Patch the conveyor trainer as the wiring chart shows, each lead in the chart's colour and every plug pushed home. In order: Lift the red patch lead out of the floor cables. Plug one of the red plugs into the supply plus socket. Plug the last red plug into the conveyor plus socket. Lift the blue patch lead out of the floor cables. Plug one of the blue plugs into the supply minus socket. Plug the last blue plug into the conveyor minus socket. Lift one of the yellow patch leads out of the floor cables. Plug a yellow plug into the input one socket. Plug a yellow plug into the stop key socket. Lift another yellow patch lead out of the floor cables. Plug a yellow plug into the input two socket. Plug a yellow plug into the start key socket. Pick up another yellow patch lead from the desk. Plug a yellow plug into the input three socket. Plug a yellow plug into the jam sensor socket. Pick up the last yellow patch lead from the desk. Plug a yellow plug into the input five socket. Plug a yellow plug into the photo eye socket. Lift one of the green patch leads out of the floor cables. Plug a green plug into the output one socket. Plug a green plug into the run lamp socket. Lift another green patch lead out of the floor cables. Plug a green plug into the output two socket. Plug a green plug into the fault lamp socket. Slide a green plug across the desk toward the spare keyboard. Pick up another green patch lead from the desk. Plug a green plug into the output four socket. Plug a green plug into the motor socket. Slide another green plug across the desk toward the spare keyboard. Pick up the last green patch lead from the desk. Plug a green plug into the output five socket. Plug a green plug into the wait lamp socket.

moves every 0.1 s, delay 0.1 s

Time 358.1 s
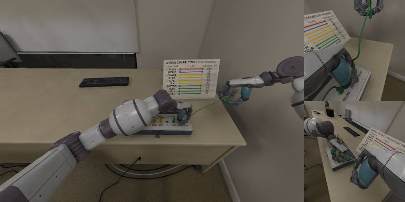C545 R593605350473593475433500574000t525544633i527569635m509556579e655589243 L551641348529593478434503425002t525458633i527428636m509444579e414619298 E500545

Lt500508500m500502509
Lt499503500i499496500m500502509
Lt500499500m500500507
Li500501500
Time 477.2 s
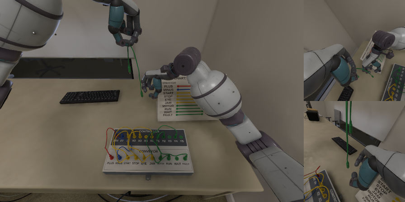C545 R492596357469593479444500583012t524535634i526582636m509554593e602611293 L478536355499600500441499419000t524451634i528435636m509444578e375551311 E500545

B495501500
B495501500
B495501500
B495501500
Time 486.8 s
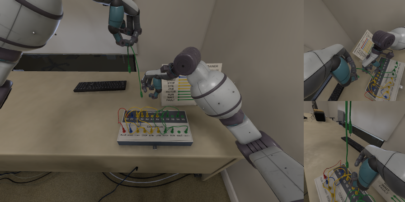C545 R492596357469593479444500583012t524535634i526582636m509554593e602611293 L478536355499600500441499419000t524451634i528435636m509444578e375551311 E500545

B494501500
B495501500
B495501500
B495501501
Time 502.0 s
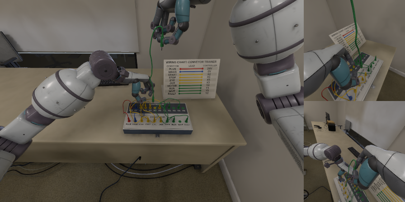C545 R506532348471594480436496577000t523543633i527568636m509556578e608570314 L493597351530593478441500419012t524465633i526419636m508446593e370595290 E500545

L504499497
L508498495
L511497494
L513497493501501500500
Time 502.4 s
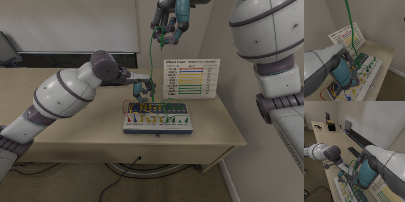C545 R506532348471594480436496577000t523543633i527568636m509556578e608570314 L496596349530593478441500419012t524465633i526419636m508446593e372596291 E500545

L513497493
L510498495
L506498497
hold
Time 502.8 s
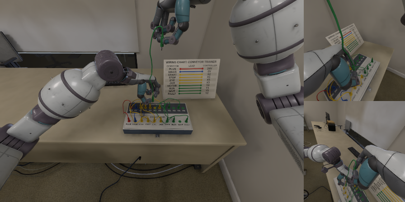C545 R506532348471594480436496577000t523543633i527568636m509556578e608570314 L500595347530593479441501420012t524465633i526419636m508446593e374596293 E500545

Rt504512495i503488493
L500500500
hold
hold
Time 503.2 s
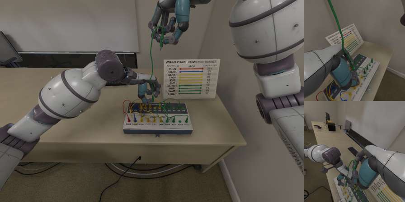C545 R506532348471594480436496577000t524544633i532568636m509556578e608570314 L500595347530593479441501420012t524465633i526419636m508446593e375596293 E500545

hold
L499500501t499496500i500504500
Ri498488492 L499500502t500495500i501505500
L499500502i501505500
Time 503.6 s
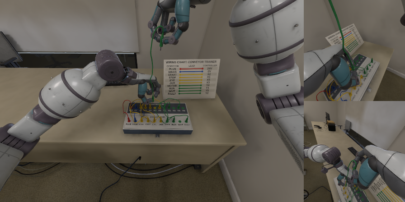C545 R506532348471594480436496577000t524544633i532568636m509556578e608570314 L500595347530593479441501420009t524463633i526421636m508446593e375596293 E500545

Lt500498500i500505500
Lt500499500i500505500
Lt500498500i501505500
Lt500497500i501506500
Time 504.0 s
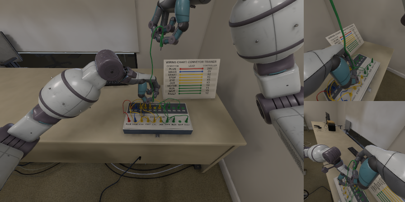C545 R506532348471594480436496577000t524544633i531568636m509556578e608570314 L500595348530593479441501420002t524459633i527428636m508446593e375596293 E500545

Lt500496500i501505500
Lt500500499i500501499
Lt501496497i501504496m500500498
Lt501491495i501509494m501501496
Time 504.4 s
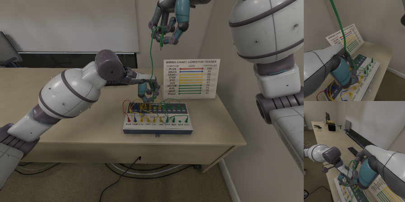C545 R506532348471594480436496577000t524544633i531568636m509556578e608570314 L500595348530593479441501420000t524458633i528430636m508446593e375596293 E500545

Lt502488495i502511494
Rt505512495 Lm500500496
Lt501488495i502511494m500500496
Lm500500496
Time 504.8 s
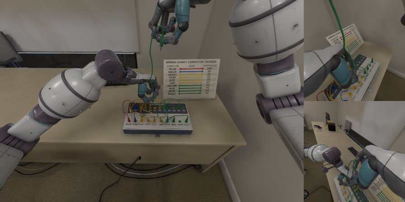C545 R506532348471594480436496577000t525543633i531568636m509556578e608570314 L500595348530593479441501420000t525457632i528431635m509446588e375596293 E500545

Lm500500496
Lm500500496
hold
Rt503514493i500486490 Lt502487494i503514493m500500497
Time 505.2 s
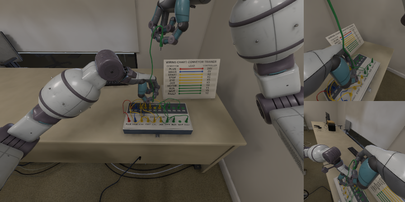C545 R506532348471594480436496577000t526543633i531568635m509556578e608570314 L500595348530593479441501420000t524457632i527431635m509446582e375596293 E500545

R504503500t503518491i500483488 L505501501t503483492i504516491m500499497
R509508500i502483489 L512503502i503517490
R518516500i504484490 L523506503501501500500t503482491i502518489m500498498
R527523500500501500500 L534509503501503500500
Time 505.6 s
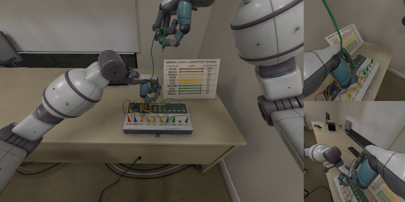C545 R509535348471594480436496577000t527543634i527568635m509556578e612573311 L505596348530593479440501420000t524457633i527432636m509445579e379597295 E500545

R535530500 L545512504501503500500
R539534500499502500500 L551513505501503500500
R541536500 L553513506502503500500
R541536500499501500500 L551514506502503500500e540507518
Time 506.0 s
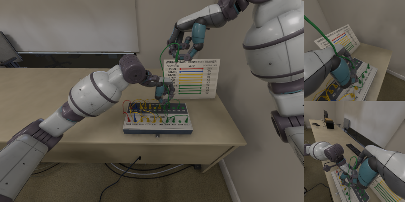C545 R522547348470594481438497578000t527543634i527568635m509556578e620580301 L521601350529593479437502422000t524457633i528432636m509444578e390601301 E500545

R540536500499501500500 L545519505502503499500e535508512
R540536500499502499500 L537526503
R540536500 L526535502501501500500
R541536499499501499500 L515542501501501500500
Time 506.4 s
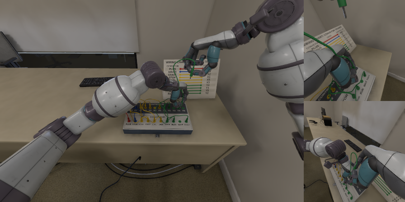C545 R541564348470593480440497580000t527543634i527568635m509556578e636590280 L540612352528594479434503425000t524457633i528432636m509444578e407606306 E500545

R541537499499501500500e522514457 L506546501
R540536500499502500500e519513458 L501545500
R540537500499502499500 L499538499
R540536500 L499529499
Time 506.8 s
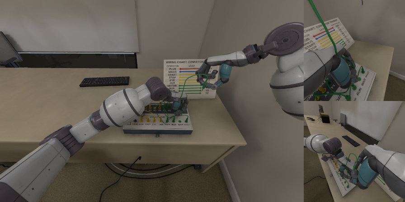C545 R556577347469593480441498581000t527543634i527568635m509556578e642595266 L542628352528594479433504426000t524457633i528432636m509444578e408612302 E500545

R541536500499501499500 L500520499
R541536500 L500512499
R539536500499501499500 L500506497
R537534500499502499500 L500503495
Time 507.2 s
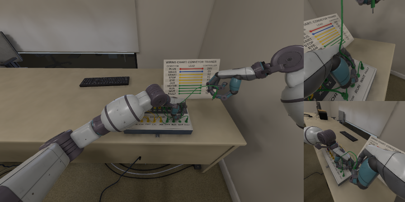C545 R573593347469593479442499582000t527543634i527568635m509556578e649596250 L542635352529594479433504425000t524457633i528432636m509444578e407616298 E500545

R531528500 L501501494
R524521500t501518490 L501499494
R514513500 L500500496
R507506500 L500500498
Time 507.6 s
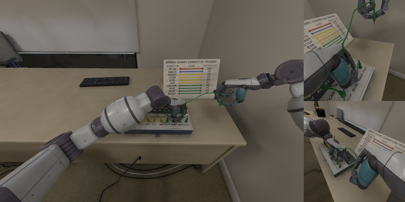C545 R585603347469593479444500583000t526543633i527568635m509556578e652597240 L542635349529594480433504426000t524457633i528432636m509444578e407617297 E500545

R502502500
hold
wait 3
L499500500499500499500
L498501499497500498500
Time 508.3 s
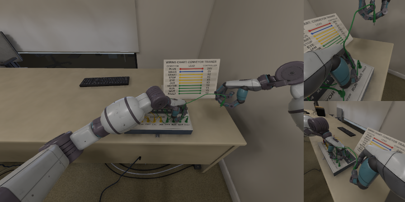C545 R586604347469593479444500583000t526543633i527568635m509556578e652597239 L542635349528594480433504426000t524457633i528432636m509444578e407617297 E500545

L498502500497500498500
L499504500498500499500
L499506500
L500507500
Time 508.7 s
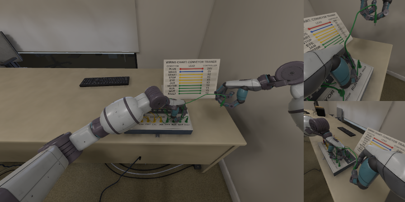C545 R586604347470593479444500583000t526543633i527568635m509556578e652597239 L542636349531592476433503425000t524457633i528432636m509444578e406618296 E500545

L500507500
L500507499e498499500
L500508499e498500500
L500509500
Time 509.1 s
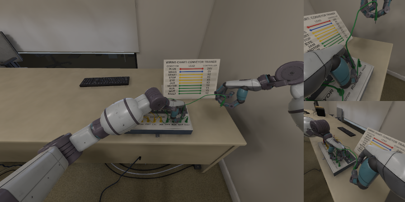C545 R586604347470593479444500583000t526543633i527568635m509556578e652597239 L542638349531592476433503425000t524457633i528432636m509444578e406618296 E500545

L500509500
L500510499
L500511499
Rt500518491i504483489 L500513499
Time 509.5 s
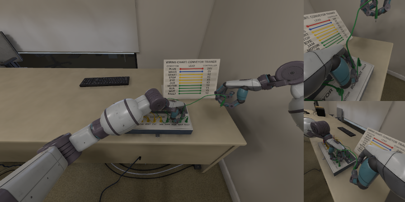C545 R586604347470593479444500583000t526543633i527568635m509556578e652597239 L542639349531592476433503425000t524457632i528432635m509444578e406618296 E500545

L500514499
L500501500
hold
hold
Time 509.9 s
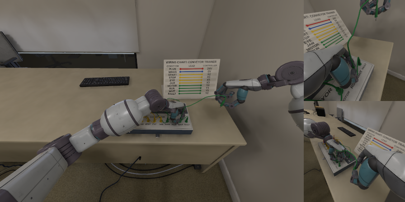C545 R586604347470593479444500583000t524543633i527568635m509556578e652597240 L542640349531592476433503425000t524457632i528432636m509444578e406619295 E500545

hold
hold
hold
Lt503481491
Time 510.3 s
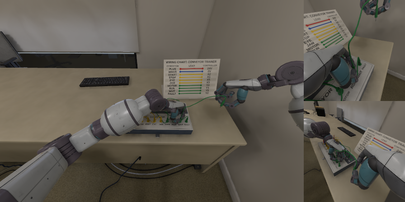C545 R586604347470593479444500583000t524543633i527568636m509556578e652597239 L542640349531592476433503425000t524457633i528432636m509444578e406619295 E500545

L500501499t503486494i502512492m500501503
Lt501498498i500499497m500500507
Lt500507500i498489499m500501512
Lt500509501i497487500m500500508
Lt500510502i497488501m500500506
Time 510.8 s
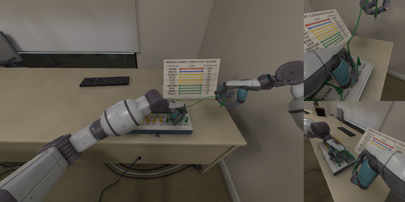C545 R586604347470593479444500583000t524543633i527568636m509556578e652597239 L542641349530592476433503425004t524459632i528425634m509445588e406619295 E500545

Li498496501m500501504
Lt500504501m500501503
Li500501500
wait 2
L499499500
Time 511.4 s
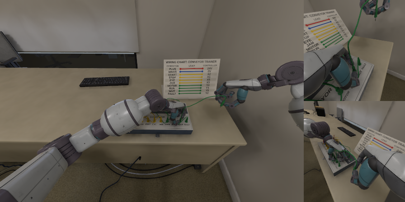C545 R586604347470593479444500583000t524543633i527568636m509556578e652597239 L542641349530592476433503425014t524467634i526418635m509446593e406619295 E500545

L499496501t500499500
L497491503
L494486504
L490480507t500499500
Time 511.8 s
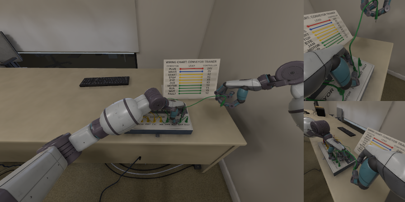C545 R586604347469593479444500583000t524543633i527568636m509556578e652597239 L541638349530592476434503425014t524466634i526418635m509446593e405618296 E500545

L488474509t500499500
L487466510
L487459510t500499499
R499500503 L488453510e494475517
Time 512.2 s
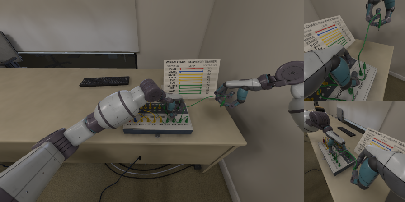C545 R586604347469593479444500583000t524543633i527568636m509556578e652597239 L535624353531592477434503425013t524465634i526418635m509446593e402611300 E500545

R496499507 L489451509
R491497516500499500500 L484456512499499501500
R486495526 L478466516499498501500
R480493537501498500500 L469479524499497501500
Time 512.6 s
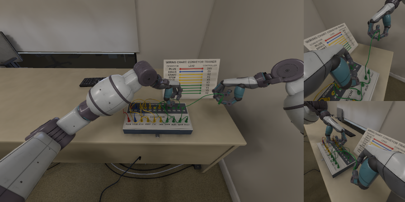C545 R584603352469593479443500582000t524543633i527568636m509556578e650598243 L530608358530592477434502425012t524465633i526418635m509446593e400604305 E500545

R475491543 L462492529499496501500
R469490543502498500500 L459498532499496501500
R465490539502498500500 L461500530499496501500
R460489531502497500500 L468500524500497501500
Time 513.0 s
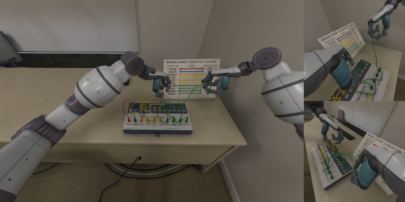C545 R571599370470593479440499580000t524543633i527568636m509556578e639600267 L513604371530593477439500421012t524465633i526418635m509446593e391597304 E500545

R457488522502497500500 L476501518500497501500
R459494512503497500500 L486501510
R465504504502497501500 L494500504
R476521500
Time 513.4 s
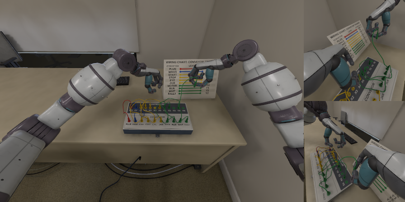C545 R554597377471594480436497577000t524543633i527568636m509556578e629601279 L506604376530593477441499419012t524465633i526418635m509446593e389596303 E500545

R487535499501499501500
R495548499501500500500
R498553500
R499553500
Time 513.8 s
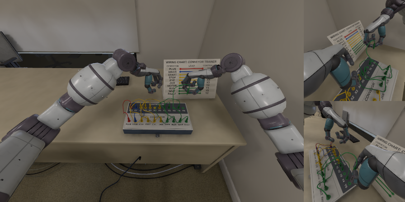C545 R551612377471594480436496577000t524543633i527568636m509556578e627607276 L506604376530593478441500419012t524465633i526418635m509446593e388596303 E500545

R500549500
R501541500
R501532500
R501521499
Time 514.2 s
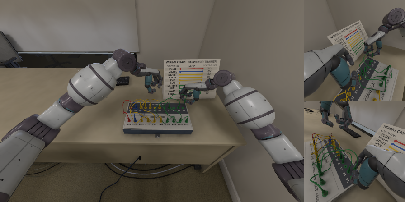C545 R550631377470593480436496577000t523543633i527568636m509556578e625614270 L506604376530593478441500419012t524465633i526418635m509446593e388596303 E500545

R500513500
R500505500
hold
L500500501
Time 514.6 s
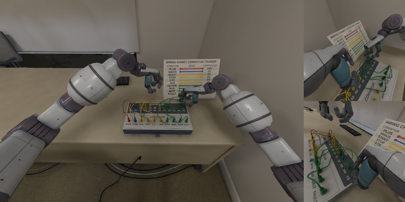C545 R551636377471594480436496577000t523543633i527568636m509556578e625616268 L506604376530593478441500419012t524465633i526418635m509446593e388596303 E500545

hold
L500500500
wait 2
R500501500
R500502500
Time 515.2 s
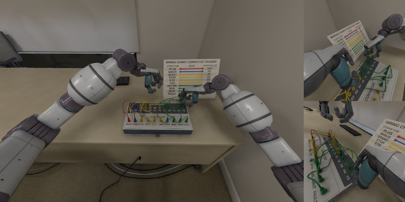C545 R551636377471594480436496577000t523543633i527568636m509556578e625616268 L506604376530593478441500419012t524465633i526418635m509446593e389596303 E500545

R500503500499500499500
R499504500
R499504500499500499500
R500505500
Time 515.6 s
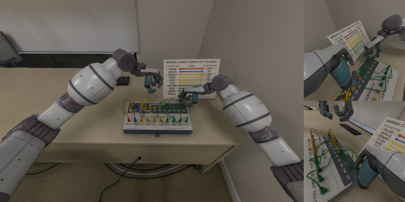C545 R550637377472594479436498577000t523543633i527568636m509556578e624616268 L506604376530593478441500419012t524465633i526418635m509446593e389596303 E500545

R500505500
R500506500
R500506500
R500506500
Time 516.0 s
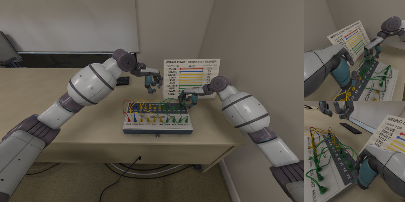C545 R551639377472594479436498577000t524543633i527568636m509556578e624616268 L506604376530593478441500419012t524465633i526418635m509446593e388596303 E500545

R500507500
R500508500
R500509500
R500509500
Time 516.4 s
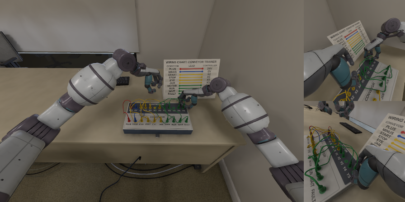C545 R551641377472594479436498577000t524543633i527568635m509556578e624617268 L506604376530593478441500419012t524465633i526418635m509446593e389596303 E500545

R500511500
R499512500
R499514499
R500512500
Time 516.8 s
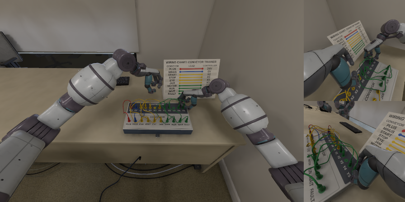C545 R551643377472594479436497577000t524543633i528568635m509556578e623618267 L506604376530593478441500419012t524465633i526418635m509446593e389596304 E500545

R500501500
hold
hold
hold
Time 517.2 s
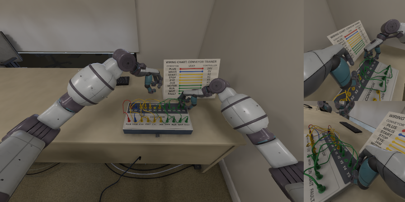C545 R551642377472594479436498577000t524543633i527568635m509556578e623617267 L506604376530593478441500419012t524465633i526418635m509446593e388596303 E500545

hold
hold
Rt502510495i502491495 L496497501500500501500t500502500i500498500
Rt500501500i500499500 L490493502501499502500
